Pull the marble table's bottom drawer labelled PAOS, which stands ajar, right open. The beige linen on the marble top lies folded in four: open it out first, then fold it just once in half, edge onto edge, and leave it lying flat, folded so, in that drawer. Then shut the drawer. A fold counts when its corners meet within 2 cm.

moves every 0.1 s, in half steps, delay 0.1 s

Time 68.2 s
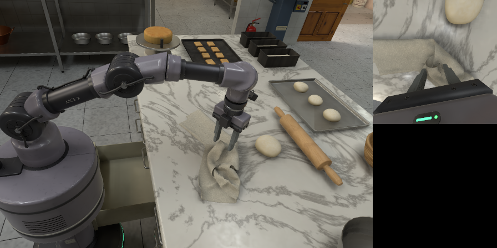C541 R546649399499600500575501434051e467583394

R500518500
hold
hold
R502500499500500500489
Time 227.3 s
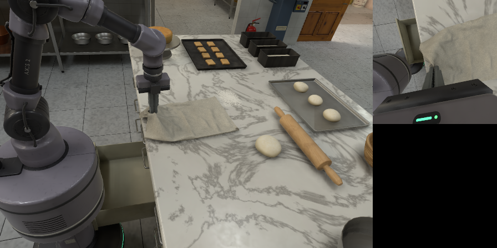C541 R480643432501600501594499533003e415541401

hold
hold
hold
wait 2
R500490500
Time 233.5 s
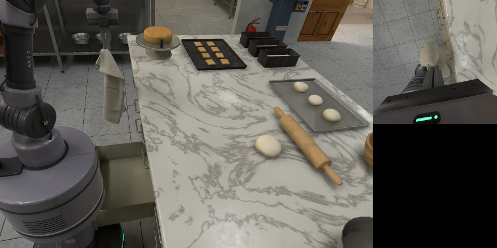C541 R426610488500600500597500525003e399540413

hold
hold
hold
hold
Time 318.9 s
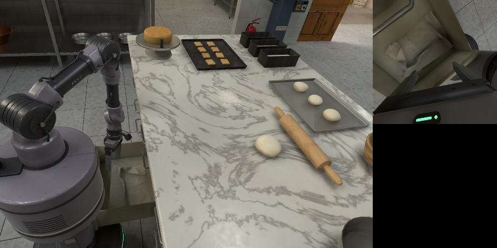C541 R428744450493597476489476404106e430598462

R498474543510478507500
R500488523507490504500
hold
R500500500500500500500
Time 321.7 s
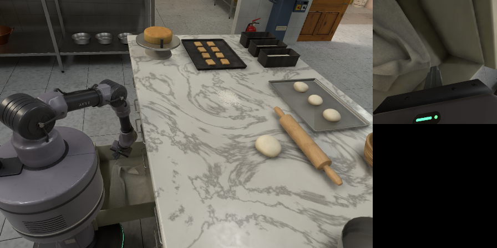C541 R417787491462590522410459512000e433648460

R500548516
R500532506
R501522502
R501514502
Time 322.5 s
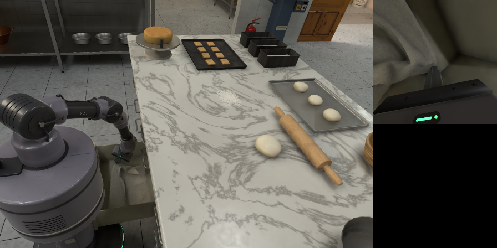C541 R417800495463590523410459512000e429664455

R486502498501492502500
R471502494501484502500
R457502490503478505500
R451502489504474507500
R447502487504472509500
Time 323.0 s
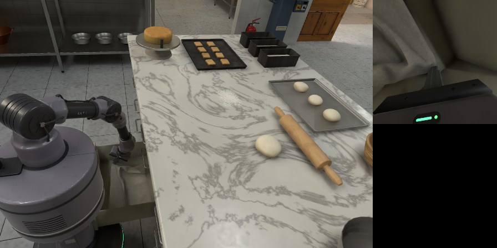C541 R412799494459589521410457503000e427664456

R448502486504472509500
R456502488504476507500
R463500490502482507500
R477488492501490504500
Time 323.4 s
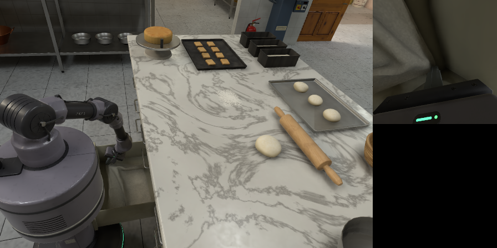C541 R402799491451586515413453484000e423666456

R493474494
R504460495500496500500
R506448493501490498517
R512432487505476491500
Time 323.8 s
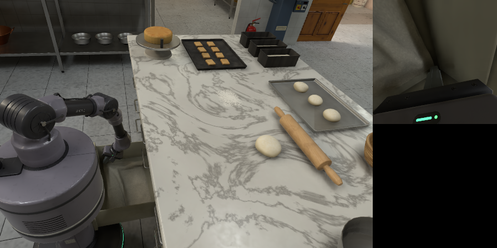C541 R399795490449585513415452480000e424660459

R522420479509460484535
R526412474512452480500
R528410475512446478540
R530410473511442476540
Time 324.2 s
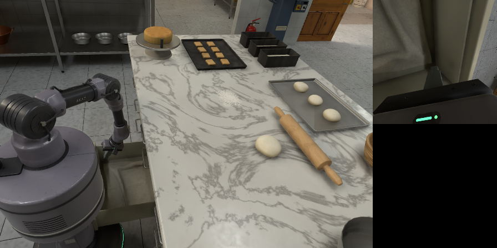C541 R403780487455589508417462460000e426638466

R533412472508438477540
R535420472507434483540
R536430475504432487539
R538438475504432487500
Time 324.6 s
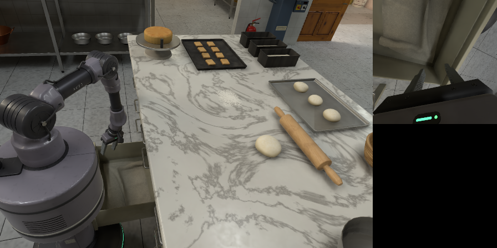C541 R411759481470595500442482420070e426615468

R539442478504432487515
R537446479501436488500
R534452482501442490506
R527464487500456492500
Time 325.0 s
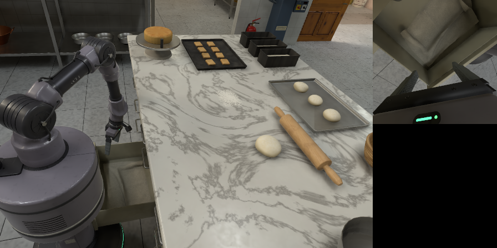C541 R420746476482598492486489402104e425601465

R517476492500472494500
R507490496499486496500
R502498499
hold
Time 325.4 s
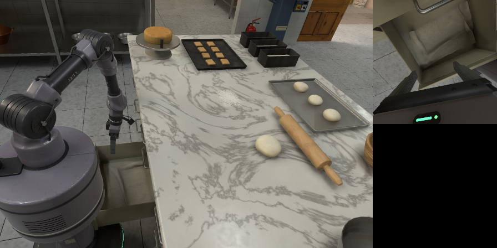C541 R424740474488599490509491401110e424595464

hold
hold
R501506502500508500494
R502514507502520501477
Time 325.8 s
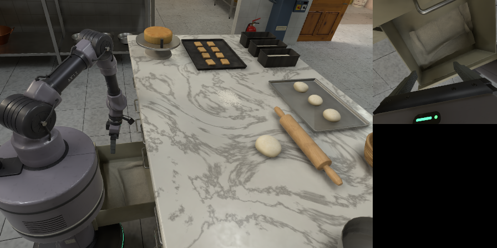C541 R424740474489599489509490401110e423595464

R502526515508534502500
R502534521510546503467
R505532520510546503500
R503526518508538502490
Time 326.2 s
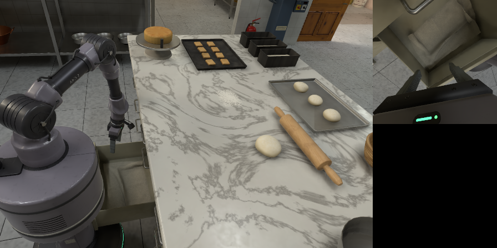C541 R424745477486599496485494401077e426600464

R504524516508534502500
R504524516508532502491
R506524516508532500500
R506524516508532500490
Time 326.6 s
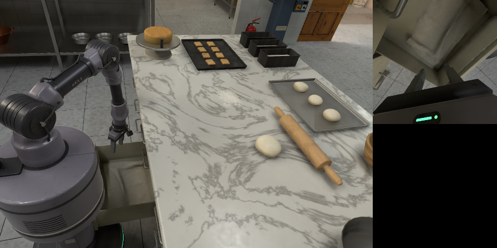C541 R424750480484599504461497408058e429606464

R506524516508532502500
R509524519508532502491
R512528518508532500500
R514532518511532499492
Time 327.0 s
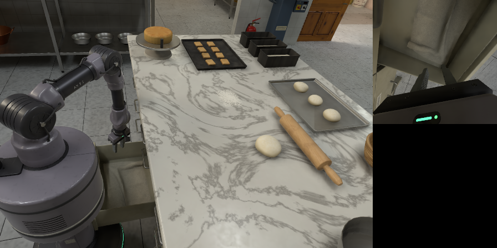C541 R425756483485598513440501420039e431611465

R516534519513532499500
R517538521513534499486
R525554528519542499500
R535570532523550498490
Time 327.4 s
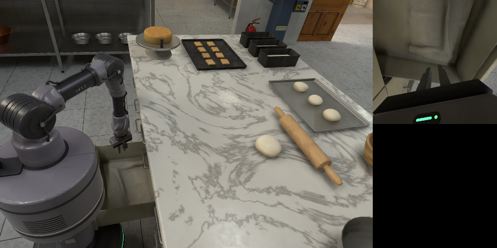C541 R429764487490597524420507440017e432619465

R539574532526554497500
R538568529524550496495
R530550521519538497500
R517530513513524497500
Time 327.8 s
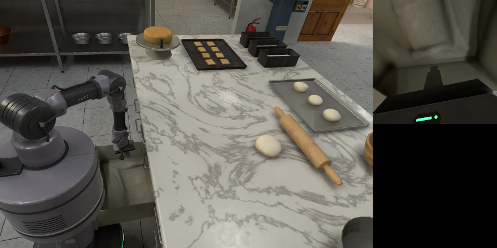C541 R436780494503591541404514475000e433638463

R509514507507512498500
hold
hold
hold
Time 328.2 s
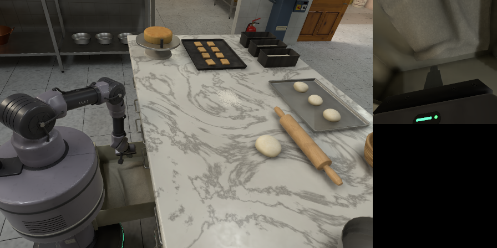C541 R439784496508589545402516487000e432644462

R509508507503500497500
R521516514504500495500
R533522524504500493500
R541528526505498489500
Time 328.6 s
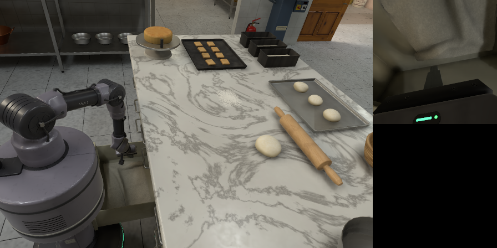C541 R440785497510588547402518487000e432646461

R541532524507498490500
R537532516507500491500
R528530506504500493500
R518528495
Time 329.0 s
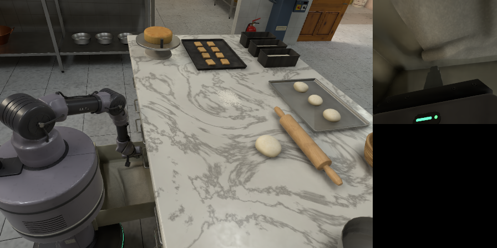C541 R449793502515585550404525487000e432656457

R511524491
R507520490
R507516491
R504512495
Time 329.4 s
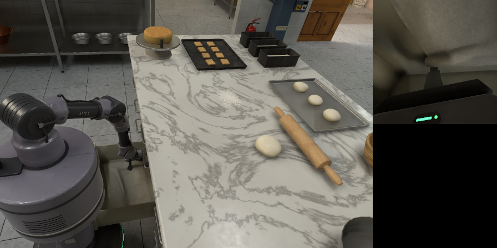C541 R452798501517584551404527487000e433662453

R500504506
R497502512
R497502518
R499502520
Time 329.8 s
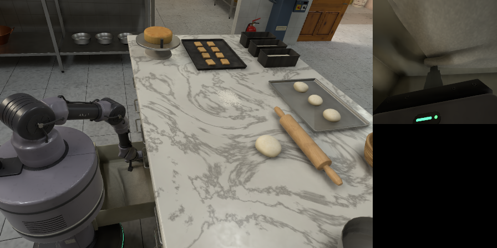C541 R453799501517584551405527487000e432664453

R499502518
R498500516
R494492507
R490480497
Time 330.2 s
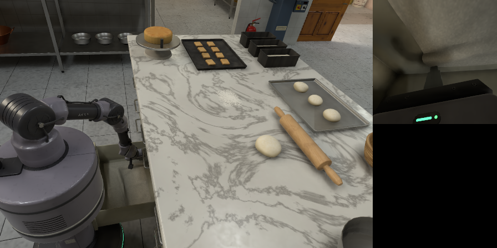C541 R452799505517584551405527487000e430665453

R484470489499500502500
R479462486499500504500
R464454480495500509500
R454446473492500512500
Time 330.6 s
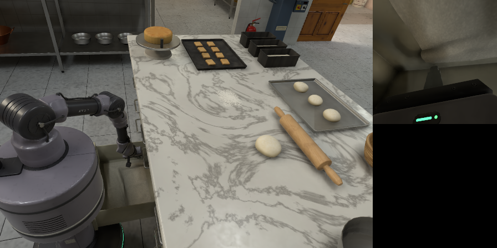C541 R449793503516585551404526487000e431657457

R448442469492500514500
R448444471494500515500
R460458479495500511500
R475474487495498509500
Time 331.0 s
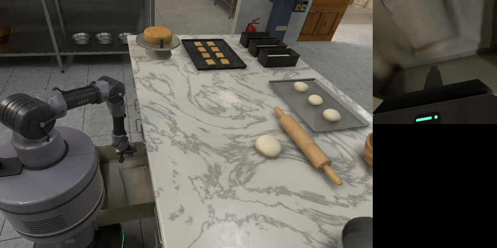C541 R438781497508588547402516487000e432641463

R488488492496498505500
R495496496
hold
hold
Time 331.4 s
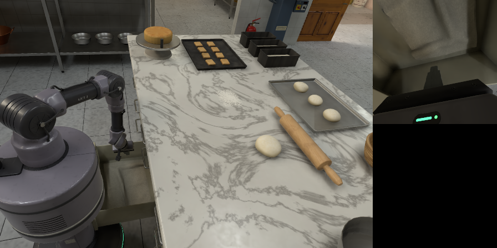C541 R435777495505589545402513486000e431637464

hold
R511510505503500497500
R526522509505500491500
R542538514508502486500
R553550517512502480500
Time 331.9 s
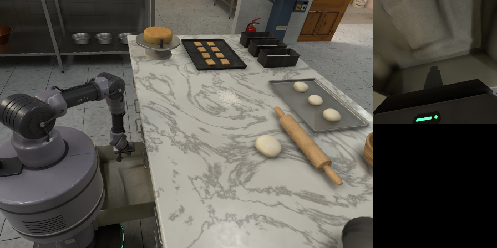C541 R438780496507588546402515486000e432640463

R557552518512502478500
R555548517512502480500
R543542516508502488500
R532534513504500493500
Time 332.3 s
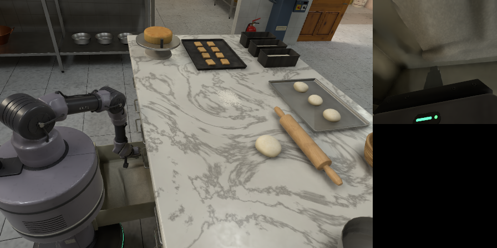C541 R449791500519583553405530489000e432655457

R524532511
R518530509
R509522505
R504512501
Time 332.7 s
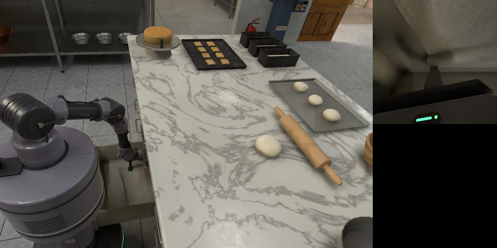C541 R455798503521581554406532489000e432665452

hold
hold
hold
R500504506
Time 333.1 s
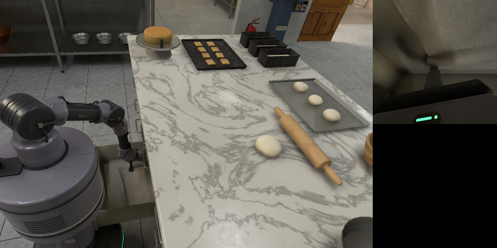C541 R456799503522581555406533489000e431666452

R501504511
R499504512
R499504512
R499504510
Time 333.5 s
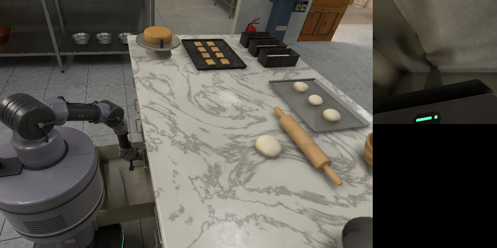C541 R456799505522581555406533489000e431667452

hold
hold
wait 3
R495494496
R491484493499502502510
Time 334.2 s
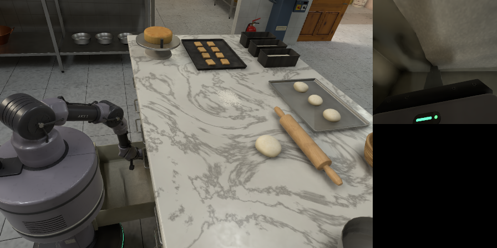C541 R456799506522581555406533489000e430667452

R488476490502510507507
R485474486505520514512
R479474480508530523500
R475474477511538528509
